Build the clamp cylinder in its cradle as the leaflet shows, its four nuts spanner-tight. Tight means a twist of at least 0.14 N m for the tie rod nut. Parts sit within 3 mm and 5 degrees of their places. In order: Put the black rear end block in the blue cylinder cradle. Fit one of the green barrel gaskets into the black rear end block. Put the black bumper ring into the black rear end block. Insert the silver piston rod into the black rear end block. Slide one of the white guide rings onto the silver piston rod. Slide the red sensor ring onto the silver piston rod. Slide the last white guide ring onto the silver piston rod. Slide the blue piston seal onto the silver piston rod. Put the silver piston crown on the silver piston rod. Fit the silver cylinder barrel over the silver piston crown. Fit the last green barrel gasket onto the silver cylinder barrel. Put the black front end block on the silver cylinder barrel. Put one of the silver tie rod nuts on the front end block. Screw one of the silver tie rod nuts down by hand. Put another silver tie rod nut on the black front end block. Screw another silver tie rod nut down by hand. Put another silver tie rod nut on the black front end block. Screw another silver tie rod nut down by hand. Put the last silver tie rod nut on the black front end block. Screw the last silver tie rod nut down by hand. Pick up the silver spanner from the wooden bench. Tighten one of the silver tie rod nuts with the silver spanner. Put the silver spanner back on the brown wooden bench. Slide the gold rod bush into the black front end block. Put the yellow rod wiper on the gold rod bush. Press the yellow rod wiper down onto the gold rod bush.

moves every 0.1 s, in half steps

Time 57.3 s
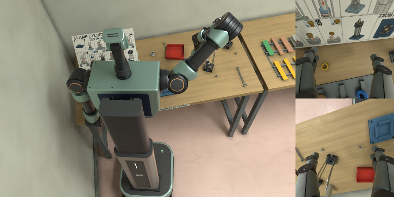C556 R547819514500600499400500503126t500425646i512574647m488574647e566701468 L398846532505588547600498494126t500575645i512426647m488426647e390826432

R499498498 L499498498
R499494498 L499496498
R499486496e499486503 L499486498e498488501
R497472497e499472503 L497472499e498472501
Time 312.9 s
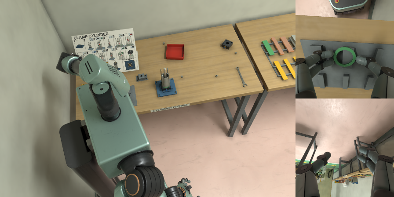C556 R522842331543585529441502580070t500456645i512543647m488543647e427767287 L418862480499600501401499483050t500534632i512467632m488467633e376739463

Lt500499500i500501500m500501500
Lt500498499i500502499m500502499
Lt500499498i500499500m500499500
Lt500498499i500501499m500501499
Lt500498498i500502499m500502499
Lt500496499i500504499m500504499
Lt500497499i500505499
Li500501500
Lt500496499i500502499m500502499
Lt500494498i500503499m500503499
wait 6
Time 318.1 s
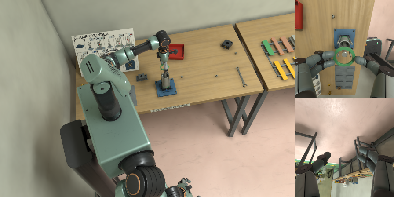C556 R522842331543585529441502580070t500456645i512543647m488543647e427767287 L495810507499600497516497401044t500531630i512470631m488470631e423758476

L499528498
L497524497
L499518496
L499514498
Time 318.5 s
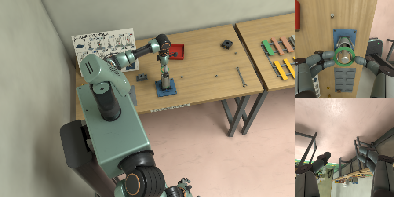C556 R522842331543585529441502580070t500456645i512543647m488543647e427767287 L495816507500600498516498401044t500531630i512470631m488470631e423760474

L502506499
hold
hold
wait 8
L497496497
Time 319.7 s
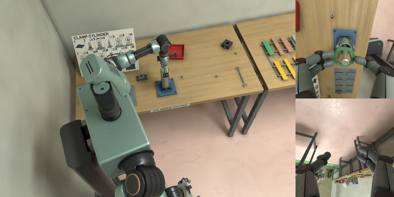C556 R522842331543585529441502580070t500456645i512543647m488543647e427767287 L495817507500600498516498401044t500531630i512470631m488470631e424761473

hold
L499498496
hold
L499498496
hold
L499498496
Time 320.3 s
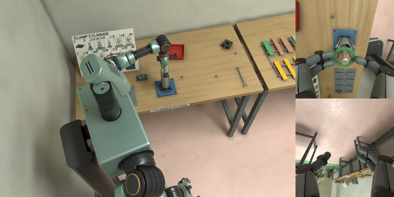C556 R522842331543585529441502580070t500456645i512543647m488543647e427767287 L495817507500600498516498401044t500531630i512470631m488470631e423761473

L499500496501500502500
hold
L501500496
L499500496503500501500
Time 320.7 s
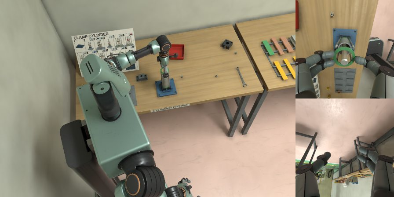C556 R522842331543585529441502580070t500456645i512543647m488543647e427767287 L495818507499600498516498401044t500531630i512470631m488470631e424761473

L499502496
L499502496
hold
hold
L499498496
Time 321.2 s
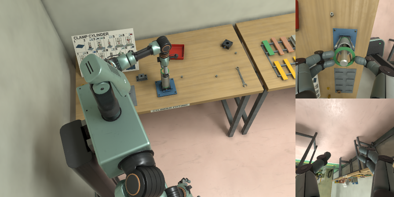C556 R522842331543585529441502580070t500456645i512543647m488543647e427767287 L495818506498600499516499401044t500531630i512470631m488470631e424762472

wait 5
L499498498
L499500498
L499502498
L499504496
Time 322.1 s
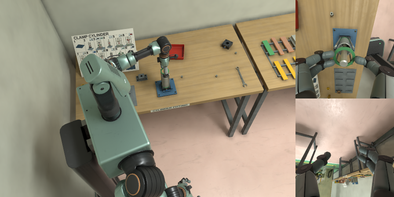C556 R522842331543585529441502580070t500456645i512543647m488543647e427767287 L495819506498600499516499401044t500531630i512470631m488470631e424762472

L499504496
L499504498
L500504500
L499506498
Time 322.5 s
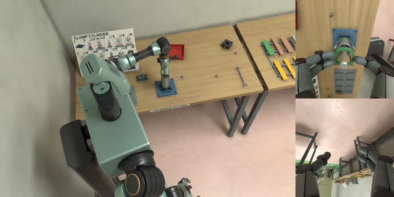C556 R522842331543585529441502580070t500456645i512543647m488543647e427767287 L495820506498600499516499401044t500531630i512470631m488470631e425763471

L497506497
L497508497
L499510496
L499510498
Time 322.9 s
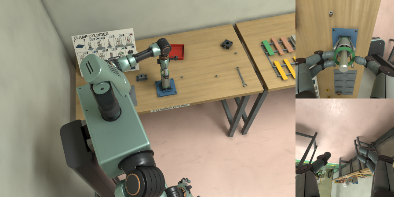C556 R522842331543585529441502580070t500456645i512543647m488543647e427767287 L494823506498600499516499401044t500531630i512470631m488470631e425764471

L499508498
L499508498
L499508496
L499508498
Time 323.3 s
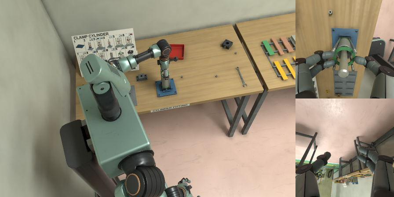C556 R522842331543585529441502580070t500456645i512543647m488543647e427767287 L495825506498600499516499401044t500531630i512470631m488470631e425765470

L499510498
L499508498
L501508497
L501510497
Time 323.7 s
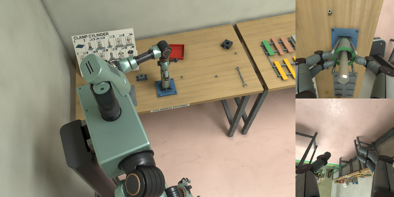C556 R522842331543585529441502580070t500456645i512543647m488543647e427767287 L495827506498600499516499401044t500531630i512470631m488470631e426765469

L501508497
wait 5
L499498498
hold
hold
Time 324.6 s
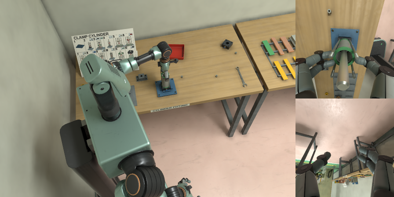C556 R522842331543585529441502580070t500456645i512543647m488543647e427767287 L495829506498600499516499401044t500531630i512470631m488470631e427766468

L499500498
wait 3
L499498498
hold
L499500498
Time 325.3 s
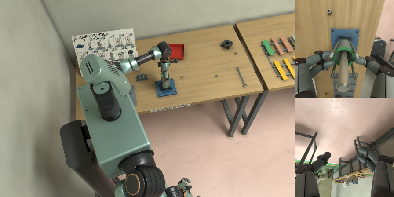C556 R522842331543585529441502580070t500456645i512543647m488543647e427767287 L495829507498600499516499401044t500531630i512470631m488470631e427766468

hold
L499500498
L497500499
hold
hold
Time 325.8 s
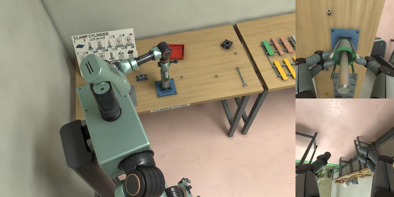C556 R522842331543585529441502580070t500456645i512543647m488543647e427767287 L495829507498600499516499401044t500531630i512470631m488470631e427766468

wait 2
Lt500496499i500503499m500503499
Lt500499500i500501500m500501500
L499500498t500501500i500499500m500499500
Lt500502500i500498501m500497500
Lt500503500i500497501m500497501
Lt500502500
Lm500499500
Li500500499m500500499
L499496496t500502502i500499501m500499501
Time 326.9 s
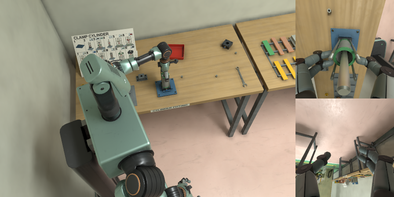C556 R522842331543585529441502580070t500456645i512543647m488543647e427767287 L495830507498600499516499401049t500533630i512467632m488467632e427766468

L499488496m500499502
L499480498t500502502i500498503m500498503
L499468498501500502500
L499460498t500501501i500499502m500499502
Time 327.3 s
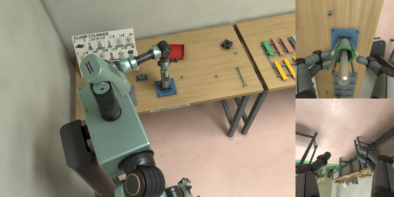C556 R522842331543585529441502580070t500456645i512543647m488543647e427767287 L495826507498600499516499401053t500535632i512465634m488465634e426765469

L501450497t500501501
L501444496t500501502i500499502m500499502
L501438496
L499440496t500501502i500498502m500499502
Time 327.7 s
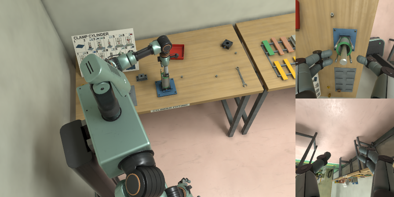C556 R522842331543585529441502580070t500456645i512543647m488543647e427767287 L495817506498600499516500401055t500536634i512464636m488464636e425761473

L499444498
L497454499t500501502i500499502m500498502
L498464501i500499502
L499476498m500499501
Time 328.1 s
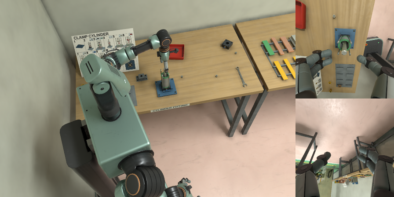C556 R522842331543585529441502580070t500456645i512543647m488543647e427767287 L495806506498600499516500401059t500538636i512462638m488462638e423757477

L499486496t500501501
hold
hold
Lt500501500
L501498496
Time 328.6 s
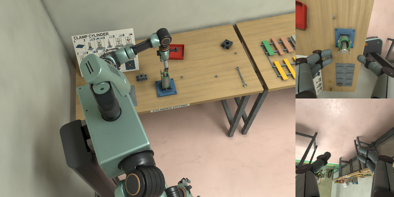C556 R522842331543585529441502580070t500456645i512543647m488543647e427767287 L495804506498600499516499401060t500539638i512462639m488462638e423756477

L502498487499500498500
L506498475498502494500t500499499m500501500
L511496458497502492500i500501499m500501499
L516494442497504491500t500498497i500503497m500502497
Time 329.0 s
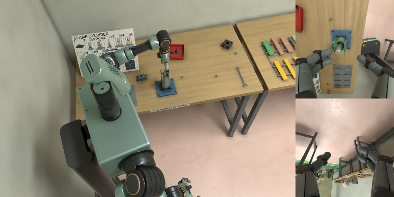C556 R522842331543585529441502580070t500456645i512543647m488543647e427767287 L497804500501600498515497401059t500538637i512462638m488463638e422757477

L519496426496506489500t500498500i500502500m500502500
L519498415495506485500t500499499i500502496m500502497
L521506414488512485500t500499500i500501500m500501500
L523514420483518487500t500498500i500502499m500503499
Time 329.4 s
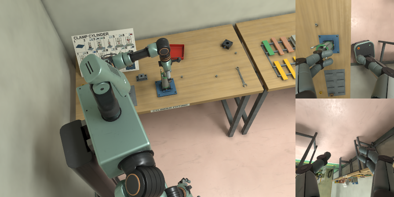C556 R522842331543585529441502580070t500456645i512543647m488543647e427767287 L500805485510599493509492401055t500537635i512465636m488465636e418760473

L521520431479522488500t500498497i500502497m500502497
L516524437477526489500t500499499i500501499m500501499
L512524443477528489500t500498499i500502499m500502499
L510526444476528485500t500499497i500502496m500502496
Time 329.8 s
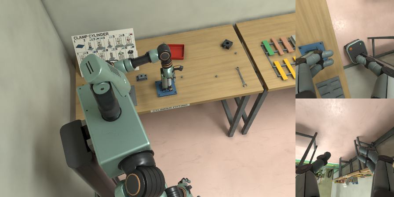C556 R522842331543585529441502580070t500456645i512543647m488543647e427767287 L504810470515595473487474404050t500534634i512467635m488467634e419766467

L510522444475524483500t500499499i500500499m500500499
L509518442475524483500t500499500i500501499m500501499
L509514440476524481500t500498498i500499500m500499500
L509512442478522480500t500499500i500501499m500501499
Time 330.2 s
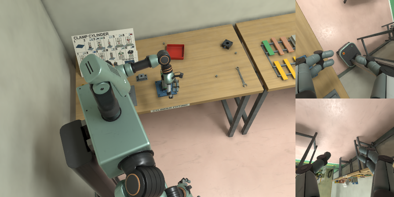C556 R522842331543585529441502580070t500456645i512543647m488543647e427767287 L506814458520586453467461414048t500532632i512468633m488468632e419769463

L512508445478520478500t500500498i500502498m500502498
L517506445477520476500i500500499m500500499
L516504443478518474500t500498499i500501500m500501500
L514502442478516474500t500496498i500503499m500503499
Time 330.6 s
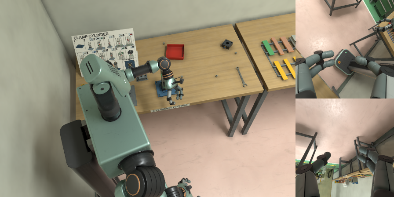C556 R522842331543585529441502580070t500456645i512543647m488543647e427767287 L510816446527573437448456427046t500532630i512469631m488469631e419773458

L515500446480514473500t500497499
L518498449479512471500t500497499i500504499m500504499
L517496452479510469500t500497499i500501499m500501499
L516496454481508469500t500498500i500502500m500502500
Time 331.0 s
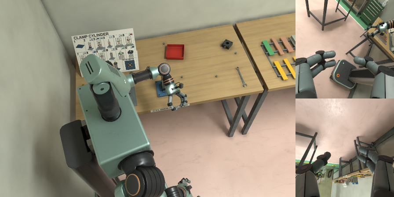C556 R522842331543585529441502580070t500456645i512543647m488543647e427767287 L513815436534556424433458439039t500528629i512472630m488472630e420776452

L515494457482506468500
L515492457482504466500i500502500
L515492457482502466500t500499500m500501500
L517490458484500465500m500501500
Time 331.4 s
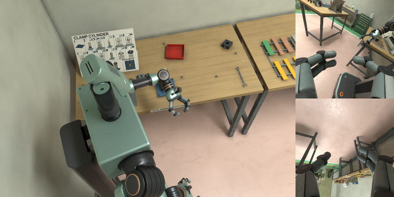C556 R522842331543585529441502580070t500456645i512543647m488543647e427767287 L516814428542538418423467445037t500527629i512474630m488474630e419779445

L518490462484496465500i500501500m500501500
L518492466486494467500t500499500i500501500m500501500
L517492469486490467500m500501500
L518488473486488467500t500499500i500501500m500502500
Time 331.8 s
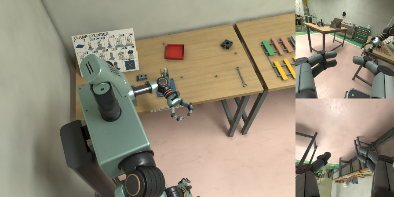C556 R522842331543585529441502580070t500456645i512543647m488543647e427767287 L521812421553518417419480445035t500526629i512475630m488475630e420782438

L517488475488486466500i500501500m500501500
L517488477489484470500t500498500i500502500m500501500
L515490482491484474500m500501500
L510492486493486479500
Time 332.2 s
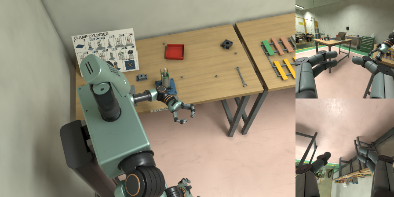C556 R522842331543585529441502580070t500456645i512543647m488543647e427767287 L525809416564496423423494436031t500525629i512476630m488476630e420783430

L507496491497488484500t500499499i500501500m500501500
L504498494498492488500t500501500i500500501m500500501
Lt500499500i500501500m500501500
L499498498t500497499i500503499m500502499
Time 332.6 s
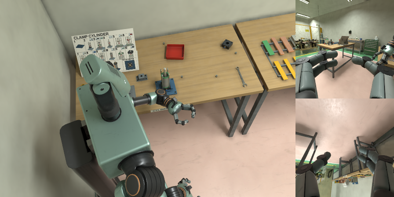C556 R522842331543585529441502580070t500456645i512543647m488543647e427767287 L526809415567490427426499432029t500524629i512477630m488477630e420784427

Lt500499500i500501500m500501500
hold
Li500499501
B500499503
Li500499500 B501499509
B502498515
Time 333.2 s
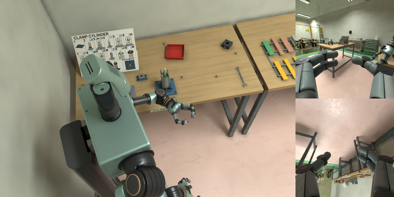C556 R522842331543585530440502580070t500456645i512543647m488543647e428767287 L525809415568491427427498432029t500524629i512478631m488477631e419784427

B502496521
B502495528
B503494535
B504494541
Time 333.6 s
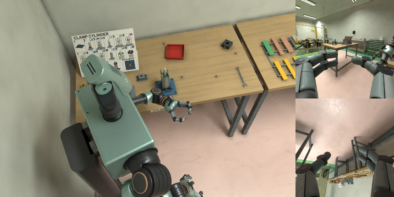C556 R526842337540585533434502575070t500456645i512543647m488543647e435767285 L522809421574491433433498426029t500524629i512477631m488477631e415784424

B505493546
B506492551
B506490556
B506490561
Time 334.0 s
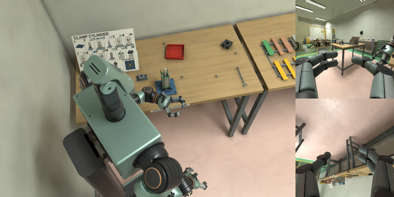C556 R531842348535585539423502564070t500456645i512543647m488543647e449767283 L515809430583491444444498417029t500524629i512477631m488477631e409784418

B507489566
B508489571
B508488574
B508488576
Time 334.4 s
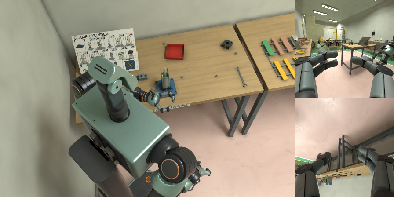C556 R534842361527585544413502550070t500456645i512543647m488543647e468767284 L504809440591491460460498409029t500524629i512477631m488477631e401784407

B508487580
B509487584
B509487584
B509487584
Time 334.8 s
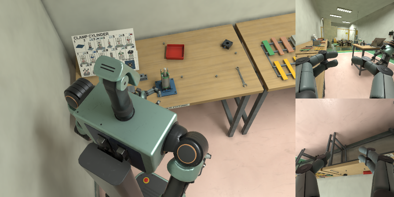C556 R535842383515585550403502525070t500456645i512543647m488543647e490767290 L485809450599491486485498401029t500524629i512477631m488477631e395784393

B509486587
B509486588
B509486588
B510486588
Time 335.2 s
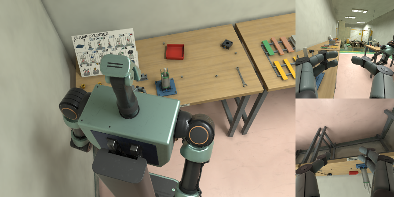C556 R531842403501585552400502499070t500456645i512543647m488543647e510767301 L465809456599491511511498401029t500524629i512477631m488477631e392784377

B510486586
B509487585
B508487583
B509487582
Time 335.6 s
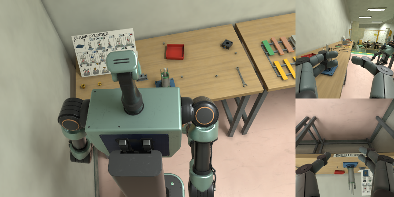C556 R522842421488585551403502474070t500456645i512543647m488543647e527767317 L445809456593491535535498407029t500524629i512477631m488477631e394784362

B509487579
B508488575
B507489572
B507490568
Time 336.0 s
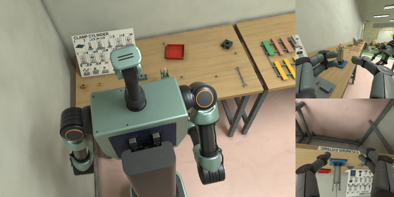C556 R511842434479585547410502456070t500456645i512543647m488543647e538767335 L429809452584491553553498415029t500524629i512477631m488477631e399784349

B506490561
B506491557
B505491553
B505492547
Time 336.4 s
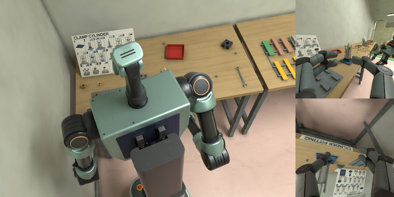C556 R499842443470585542421502439070t500456645i512543647m488543647e544767350 L414809445572491569569498428029t500524629i512477631m488477631e404784339

B504493543
B504495536
B503495530
B502496523
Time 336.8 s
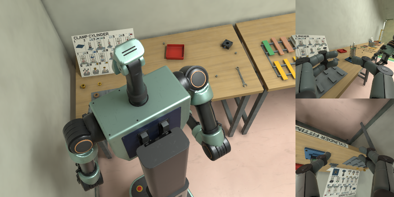C556 R491842448465585539428502431070t500456645i512543647m488543647e546767360 L407809441564491576576498436029t500524629i512477631m488477631e408784334

B501497517
L502498499 B501498511
hold
B499497505
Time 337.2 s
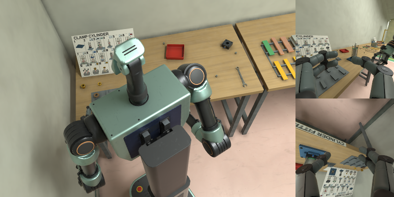C556 R488842449464585537431502428070t500456645i512543647m488543647e547767363 L405809439561491579579498438029t500524629i512477631m488477631e410784332

B496492512
B492484522
B489477531
B486471539
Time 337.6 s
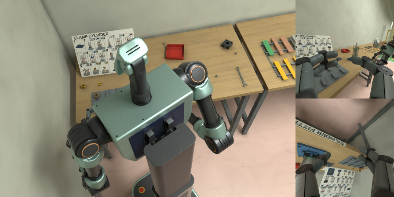C556 R489842450462585535435503424070t500456645i512543647m488543647e553767368 L406809435557490582582498443029t500524629i512477631m488477631e418784329

B483465547
B481460555
B479454562
B478450569
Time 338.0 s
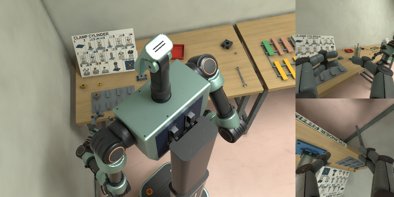C556 R494842453457585529447502415070t500456645i512543647m488543647e569767381 L414809425543490590590498456029t500524629i512477631m488477631e442784322

B476445575
B475442579
B474440581
B474439582
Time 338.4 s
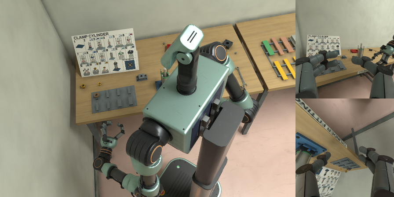C556 R499841458451585519468502405070t500456645i512543647m488543647e588767406 L428809414522491597598499478029t500524629i512477631m488477631e478784320

B473437584
B473438584
B474440583
B474439583
